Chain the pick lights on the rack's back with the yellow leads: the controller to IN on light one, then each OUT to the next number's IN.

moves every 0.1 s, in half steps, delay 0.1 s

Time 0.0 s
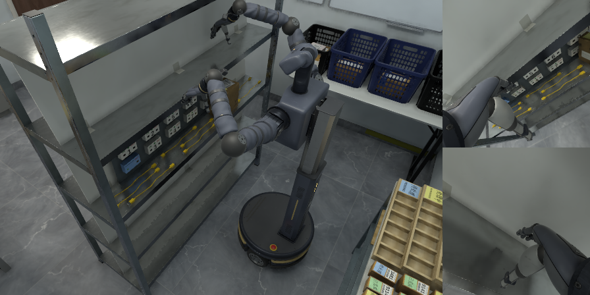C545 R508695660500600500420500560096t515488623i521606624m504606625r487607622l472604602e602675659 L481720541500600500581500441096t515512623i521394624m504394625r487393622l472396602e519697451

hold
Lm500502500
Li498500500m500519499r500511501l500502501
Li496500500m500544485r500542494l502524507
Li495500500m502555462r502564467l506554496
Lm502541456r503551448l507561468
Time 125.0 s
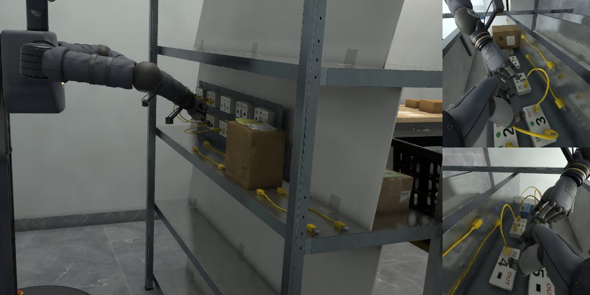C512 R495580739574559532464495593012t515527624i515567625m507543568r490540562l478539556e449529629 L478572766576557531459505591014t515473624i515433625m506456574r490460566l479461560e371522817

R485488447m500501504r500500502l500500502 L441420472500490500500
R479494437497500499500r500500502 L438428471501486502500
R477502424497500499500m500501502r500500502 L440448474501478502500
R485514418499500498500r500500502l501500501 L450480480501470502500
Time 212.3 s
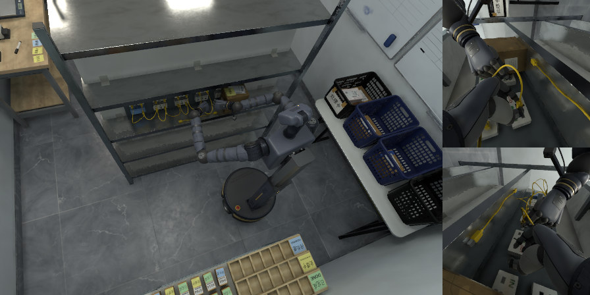C563 R540897544472557577406500466012t515528624i515567626m506543573r490540566l478539560e652852535 L513898538473559576406501465003t516466624i516440626m507456564r490458557l478459552e522873419

L493498522t501486495i502514495r499499499
L498496505t501488496i502512496
Lt500493498i501507498
Lt500494498i501506498
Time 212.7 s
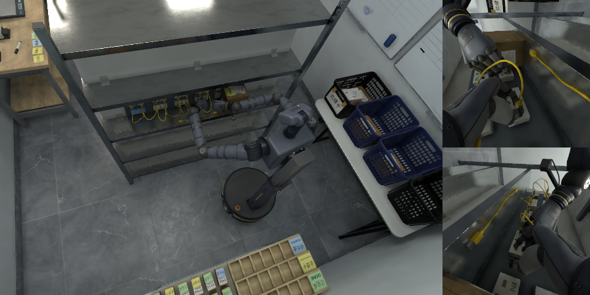C563 R539897544472557577406500466013t515528624i515567626m506544574r490540566l478539560e651852534 L511899544473559576406501465003t516466624i516441626m507455563r490457556l478459551e523873426

Lm500500501r500501501l501500501
L499500503
L495502503499502498500m500501502
L492504506501506497500
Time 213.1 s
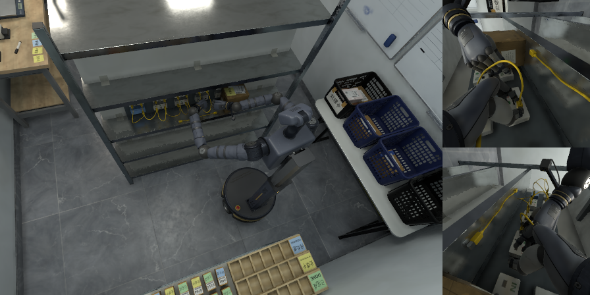C563 R539897544472557577406500466013t515528624i515567626m506544574r490540566l478539560e651852534 L510899544473559576406501465003t515466624i516441626m507455564r490458557l478459552e523873427

L492504511
L495502512
L497498506499500498500
Lt500494499i501508498r500500501l500500501
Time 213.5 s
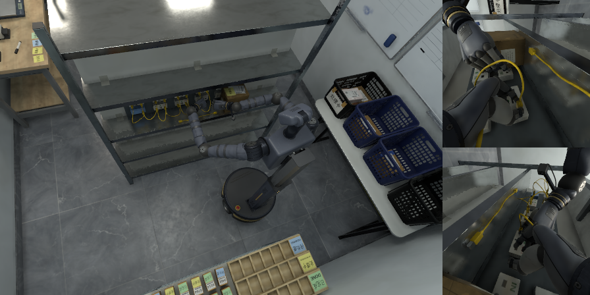C563 R539897544472557577406500466013t515528624i515567626m506544574r490540566l478539560e651852534 L509900545475559577405503468003t516466624i516440626m507456565r490458557l478459552e524873430

L499498503500500500500t500492498i501510497m499500499r500499500
L499500503t501491498i502511497l500500499
Lt501486496i503515495m500499499l501500499
L500500504t502477491i504523490l501500500
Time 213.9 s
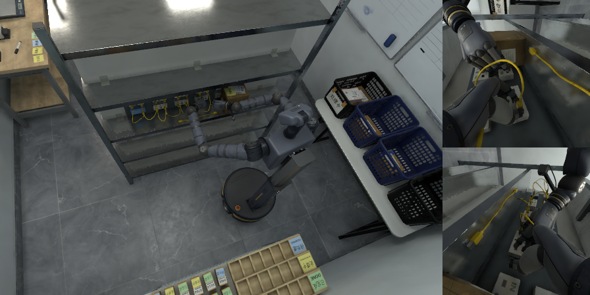C563 R539897544472557577406500466013t515528624i515567626m506544574r490540566l478539560e651852534 L509900545476559577405503468003t515466624i516441626m506456564r490457557l478459552e524873430

L501500506t503469486i505531484
L498500510t503469486m500500499r500500499l500500499
L496500514
L492500520
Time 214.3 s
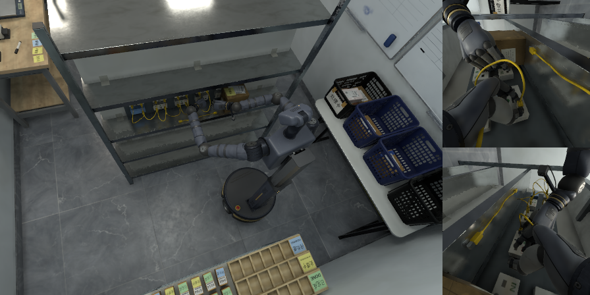C563 R539897544472557577406500466013t515528624i515567626m506544574r490540566l478539560e651852534 L509899546476559577405503468002t516465624i517442625m507455563r490457557l478459551e524873431

L489500522t503469486i505531484r500500499
L489502522
L488504520
L489502517
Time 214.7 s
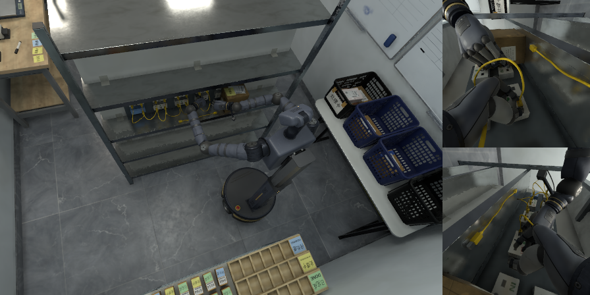C563 R540897544472557577406500466013t515528624i515567626m506544574r490540566l478539560e651852534 L508900548477559577405503469001t516465624i516442625m507455563r490457556l478459551e525872434

hold
L494502510
L500500504
L503500501
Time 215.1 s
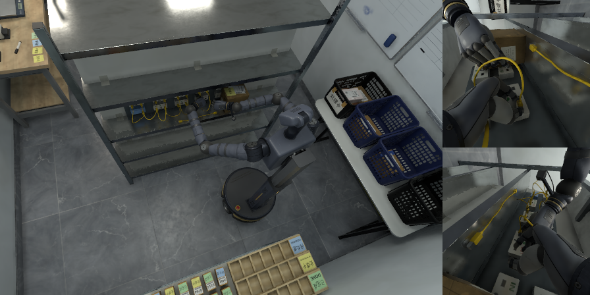C563 R540897544472557577406500466013t515528624i515567626m506544574r490540566l478539560e651852534 L508899548476559577405503468001t516465624i516442625m507455563r490457556l478459551e525873434

L505500497
R501500502
Lt503471488i505529486
R500500500 Lt504470487i506530485
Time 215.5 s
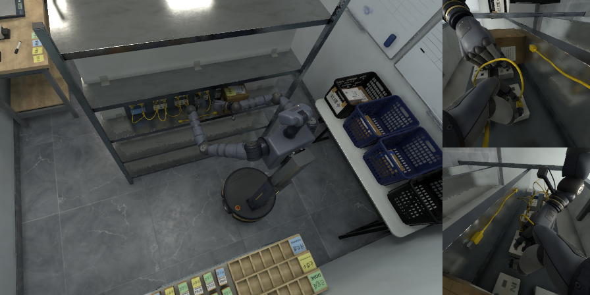C563 R539897545472557577406500466013t515528624i515567626m506544574r490540566l478539560e651852534 L508900548476559577405503468002t515465624i516442625m507455563r490457556l478459551e524873432

Lt504468486i506532484
L502500499t504469486
R502498499 L501500502t503477491i504523490m500500502r500501502l500501501
Lt501493497i501505497m500500504r500501504l501501503
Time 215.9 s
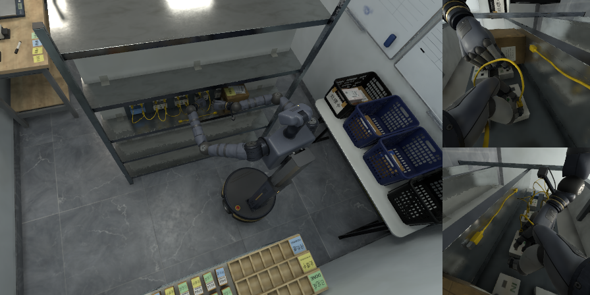C563 R539898544472557577406500466013t515528624i515567626m506544574r490540566l478539560e651852534 L509900548476559577405503468002t515466624i516442626m507455563r490457556l478459551e524873432

L503494494t500505500i499493500m500502508r500503507l501502507
R501500502 L508486480t500507500i499491500m499501509r500502508l501501505
L510474456t500507500i499491500
R506498494 L508468434499498498500i499496500m500500502r500500502l500500502e478484428
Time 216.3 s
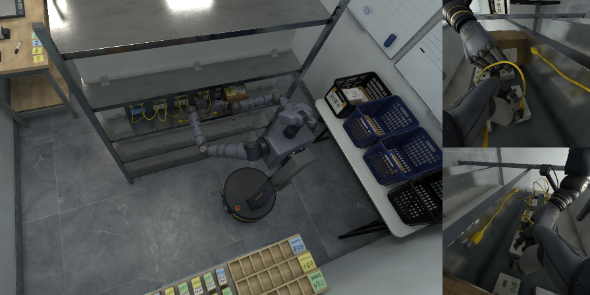C563 R539898545472557577406500466013t515528624i515567626m506544574r490540566l478539560e651852534 L510898545476559577405503468010t515471624i515436625m506457572r490460564l479461557e524873430

R529498473 L502470415497492490500t500501500i500499500m500500501r500500501
R552498454500502500500 L496478403493484483500m500500501l500500502
R570494449e545506521 L499482401493478479500
R578494451 L507482408491476475500
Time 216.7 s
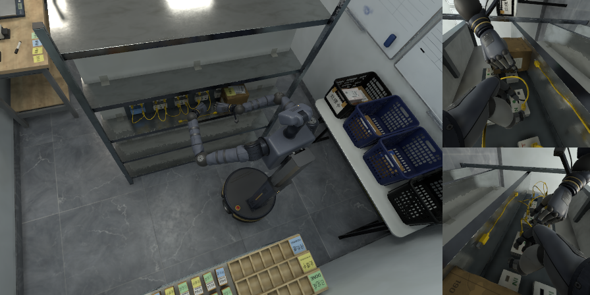C563 R549897537473557577406500467013t515528624i515567626m506544574r490540566l478539560e658854537 L510892522474565572411512457013t515473624i515433625m506457574r490460566l478461559e519867404

R581496461 L517486425490476473500
R583500474 L523488445490476473500
R583502485 L529492462490476473500e494446451
R579502492 L533494478490474473500
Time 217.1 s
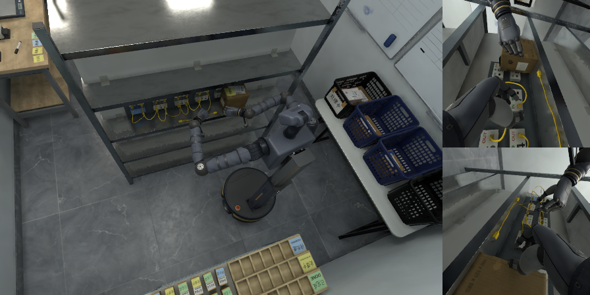C563 R565896530472557577406500467013t515528624i515567626m506544574r490540566l478539560e668855541 L514889510475573563422523442013t515473624i515433625m506457574r490460566l478461559e518859391

R580500501e564494514 L537496489490474473500
R581502507499502498500e570492513 L542498498490474473500
R580500514e577494509 L545504508490474473500
R580502519e582490506 L548508518490474473500
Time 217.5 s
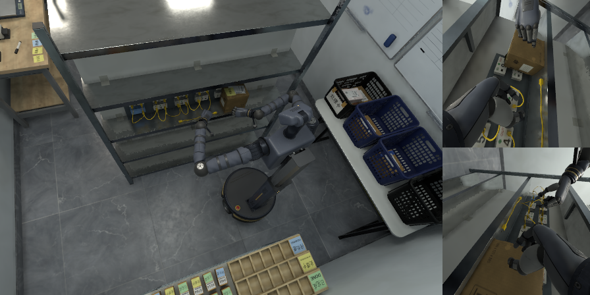C563 R583897531473557577406500467013t515528624i515567626m506544574r490540566l478539560e683855544 L523889507479582553441532426013t515473624i515433625m506457574r490460566l478461559e517850386

R580504523e583490499 L548510522490474473500
R578506524500502500500e588490496 L544512524490474473500
R579506526e592488490 L542516528490474473500
R580506527e595484483 L541518530493474474500
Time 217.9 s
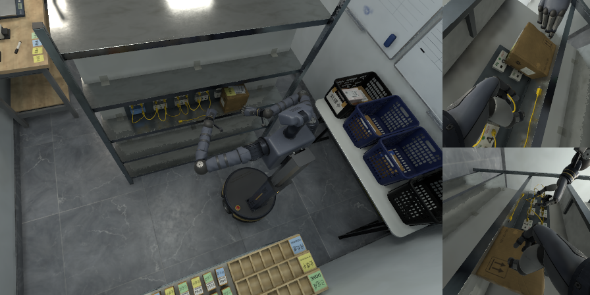C563 R601897536474557578405500468013t515528624i515567626m506544574r490540566l478539560e703853545 L534892512487589543464536414013t515473624i515433625m506457574r490460566l478461559e517856391

R584506530e597482473 L541520530493472474500
R586508529e598480466 L538524529490472473500
R585510527e596478460 L537524528490474473500
R585510527500502500500e594476455 L535526527490474473500
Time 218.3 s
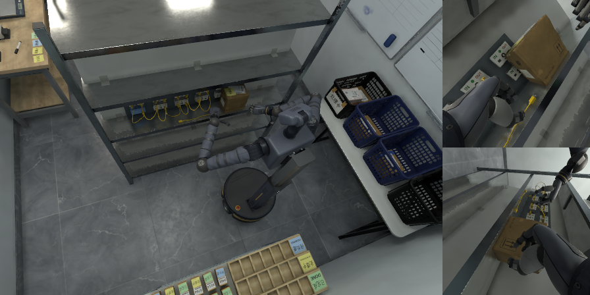C563 R621899543474557578405500468013t515528624i515567626m506544574r490540566l478539560e730848537 L544898519499594535493535407013t515473624i515433625m506457574r490460566l478461559e522873403

R586510529 L531528524491474475500
R585510527 L530528522491474475500
R587510526 L530528522490474473500
R590510525 L531528520490474473500
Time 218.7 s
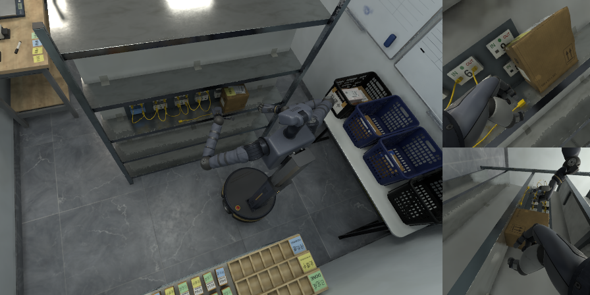C563 R640901550474557578405500469013t515528624i515567626m506544574r490540566l478539560e749842524 L551904525512595529518527405013t515473624i515433625m506457574r490460566l478461559e529884411

R594508523 L532524517490474476500
R589508518 L532520513490476478500
R555506509 L520512508495486487500
R517502502
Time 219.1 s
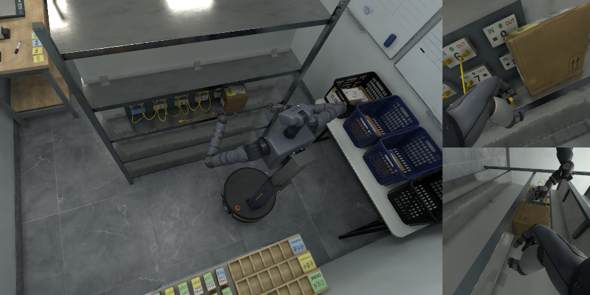C563 R657903553475557578405500469013t515527624i515567626m506544574r490540566l478539560e760837512 L558908527522594526536517408013t515473624i515433625m506457574r490460566l478461559e535890416

hold
hold
hold
hold
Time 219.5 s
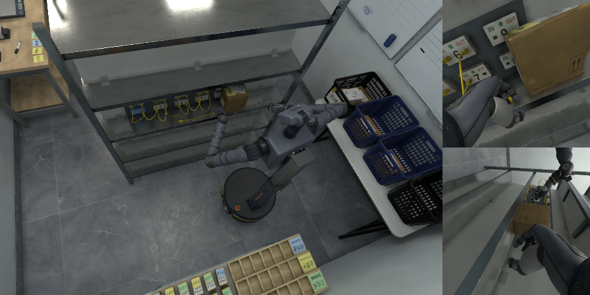C563 R658903554474557578405500469013t515527624i515567626m506544574r490540566l478539560e761836511 L557908528522594527537517409013t515473624i515433625m506457574r490460566l478461559e536891417

L502498499
R500498500 L502498499
hold
hold
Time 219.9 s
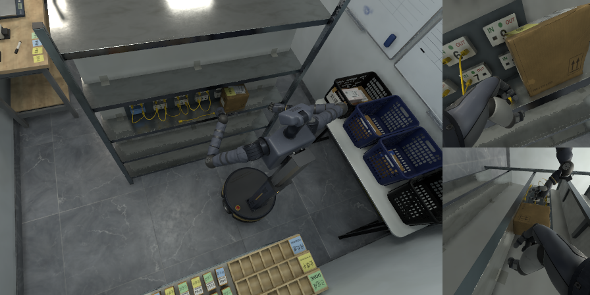C563 R658903554474557578405500469013t515527624i515567626m506544574r490540566l478539560e761836511 L558908528522594527537517409013t515473624i515433625m506457574r490460566l478461559e536891417

hold
L497504524t500505500i499495500
L492510549t500513500i499488500
L490510558i500488500
L489510556
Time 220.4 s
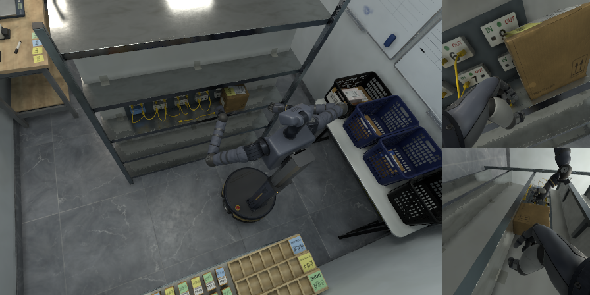C563 R658903553475557578405500469013t515527624i515567626m506544574r490540566l478539560e761836511 L557909533522594527537517409020t515478624i515428626m506456574r490460566l478461559e537891422

L489508556
L491508552
L494506544
L493504533
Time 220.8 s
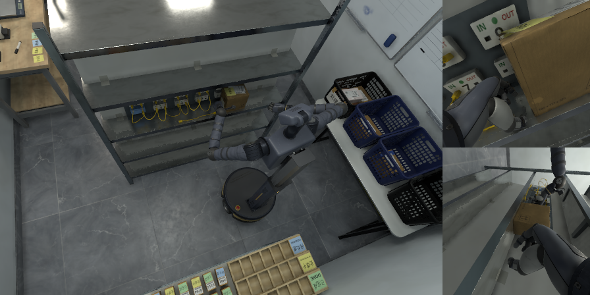C563 R658903553475557578405500469013t515527624i515567626m506544574r490540566l478539560e761836511 L555911545523594526537517408032t515486624i515420625m506456574r490460566l478461559e539891432

L493502529
L495502525
L507500517
L516500509
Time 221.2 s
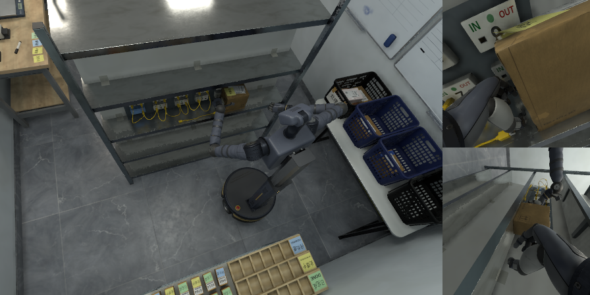C563 R658903554475557578405500469013t515527624i515567626m506544574r490540566l478539560e761836511 L553912552522594526537517409033t515486624i515420625m506456574r490460566l478461559e541890439

L519500506
L518500504
L516500505
L517500507i500501500
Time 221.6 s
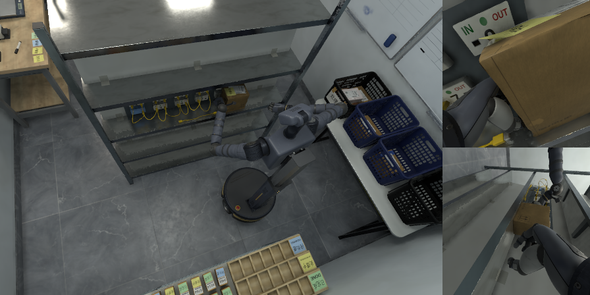C563 R658903553475557578405500469013t515527624i515567626m506544574r490540566l478539560e761836511 L556912554522594527537517409033t514486624i515420625m506456574r490460566l478461559e543891440

R500500500 Lt502500501
L507500501
hold
Lt503499500
